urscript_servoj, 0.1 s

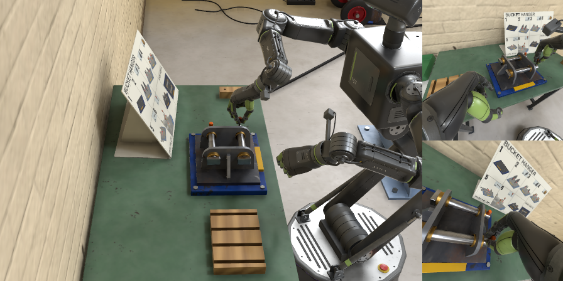R joints 104 7 -97 85 69 -99 109, 533 -5 981, 0 -1 -100, 83 -55 1, 2, tips 15 38 124, 24 51 125, 5 59 125, -10 43 56, -22 42 51. L joints 67 72 -50 97 109 -69 20, 479 289 1019, -20 -55 -81, -97 25 7, 29, tips 15 -16 124, 15 -77 125, 7 -43 74, -10 -40 66, -21 -39 60. Torso joints 364. Base. Camera 1106 1419 2072, -25 -75 -61, -96 29 3
servoj([1.8092, 0.1274, -1.7013, 1.4916, 1.1994, -1.7248, 1.8986]) # right
rq_move(249) # right
set_thumb([0.015, 0.038, 0.124]) # right
set_index([0.024, 0.051, 0.125]) # right
set_middle([0.005, 0.059, 0.125]) # right
set_ring([-0.010, 0.043, 0.056]) # right
set_little([-0.022, 0.042, 0.051]) # right
servoj([1.1683, 1.2510, -0.8792, 1.6882, 1.9056, -1.1988, 0.3484]) # left
rq_move(177) # left
set_thumb([0.015, -0.016, 0.124]) # left
set_index([0.015, -0.077, 0.125]) # left
set_middle([0.007, -0.043, 0.074]) # left
set_ring([-0.010, -0.040, 0.066]) # left
set_little([-0.021, -0.039, 0.060]) # left
set_torso([0.364])
set_base([0.000, 0.000, 0.0000])

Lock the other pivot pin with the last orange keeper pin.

servoj([1.7956, 0.1267, -1.7084, 1.4995, 1.1884, -1.7197, 1.9115]) # right
rq_move(255) # right
set_thumb([0.013, 0.051, 0.119]) # right
set_index([0.023, 0.049, 0.124]) # right
set_middle([0.005, 0.047, 0.119]) # right
set_little([-0.022, 0.042, 0.050]) # right
set_index([0.015, -0.078, 0.125]) # left
set_base([0.000, 0.000, 0.0003])
